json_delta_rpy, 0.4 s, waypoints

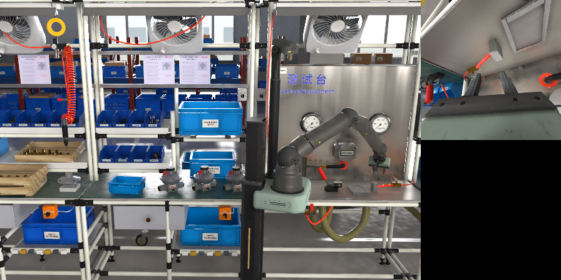R 492 596 879, 8 61 -79, -99 13 0, 44. Base. Camera 328 -1977 1676, -32 91 -25, 94 33 0

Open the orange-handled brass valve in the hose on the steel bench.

{"arm": {"position": {"x": -0.3, "y": 0.0, "z": 0.1}}, "base": {"forward": 102.3, "left": 33.2, "turn_left": 3.9}}
